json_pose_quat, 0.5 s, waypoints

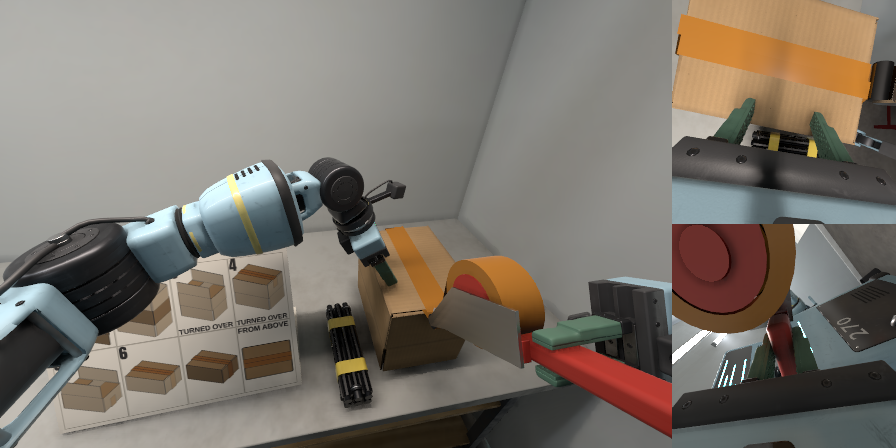R 317 -202 1125, -17 99 0, -57 -10 -82, 22. L 567 -95 1006, 9 -47 -88, -99 -14 -3, 70. Base. Head 0 34. Camera 188 0 1361, 83 0 -56, 0 -100 0
{"right": {"position": [0.317, -0.202, 1.125], "rotation": [0.653, -0.690, 0.156, 0.271], "gripper": 0.022}, "left": {"position": [0.567, -0.095, 1.006], "rotation": [0.150, 0.731, -0.637, 0.194], "gripper": 0.070}, "base": [0.000, 0.000, 0.000], "head": [-0.001, 0.599]}

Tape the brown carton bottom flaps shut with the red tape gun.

{"right": {"position": [0.318, -0.202, 1.100], "rotation": [0.658, -0.692, 0.145, 0.260], "gripper": 0.000}, "head": [-0.002, 0.600]}
